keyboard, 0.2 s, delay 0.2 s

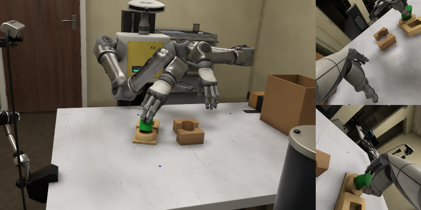R -11 371 954, -40 89 -20, -26 -32 -91, 38, tips 14 22 134, 25 75 135, 7 78 135, -11 47 60. L 227 377 1216, 0 100 0, -28 0 96, 104, tips 9 10 133, 25 -112 135, 6 -113 135, -11 -113 131. Camera 453, 2 32 95, 100 -6 0

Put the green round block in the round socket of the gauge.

R> x15
